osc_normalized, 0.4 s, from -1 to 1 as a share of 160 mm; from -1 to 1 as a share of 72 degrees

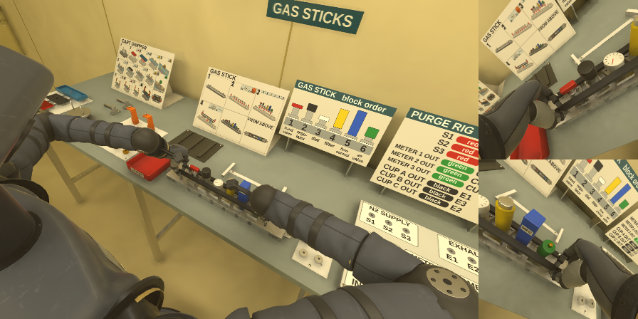R 498 -172 915, -1 0 -100, 100 0 -1, 1, tips 16 35 124, 16 58 125, 6 45 62, -10 43 56, -22 42 51. L 498 179 914, 0 0 -100, -100 -1 0, 1, tips 15 -36 124, 16 -59 125, 7 -45 63, -10 -42 56, -22 -42 51. Base. Camera 67 -277 1520, 67 34 -66, 51 -85 8

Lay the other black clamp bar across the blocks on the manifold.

[0.002, -0.001, -0.061, 0.000, 0.000, 0.000, 1.00, 0.000, 0.000, 0.000, 0.000, 0.000, 0.000, 0.000, 0.000, 0.000, 0.000, 0.000, 0.000, 0.000, 0.000, 0.000, -0.007, -0.001, -0.060, 0.000, 0.000, 0.000, 1.00, 0.000, 0.000, 0.000, 0.000, 0.000, 0.000, 0.000, 0.000, 0.000, 0.000, 0.000, 0.000, 0.000, 0.000, 0.000, 0.000, 0.000, 0.000]
